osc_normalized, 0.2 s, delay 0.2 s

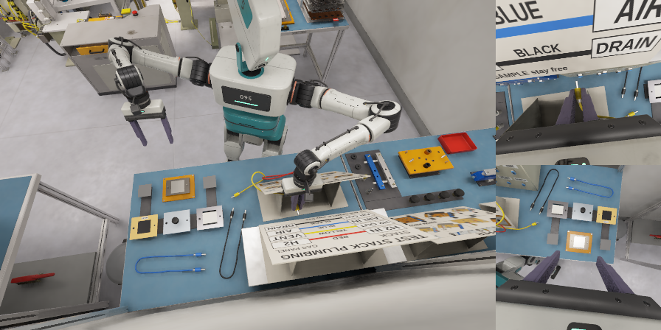R 406 -285 330, 24 10 -97, 37 -93 0, 92. L 477 299 213, 21 10 -97, 43 -90 0, 14. Base. Camera 777 197 1060, -44 -14 -89, -28 96 -1

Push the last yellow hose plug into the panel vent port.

[0.015, 0.184, -0.106, 0.000, -0.002, -0.198, 0.22, 0.000, 0.000, 0.000, 0.000, 0.000, 0.000, 1.00, 0.000, 0.000, 0.000]
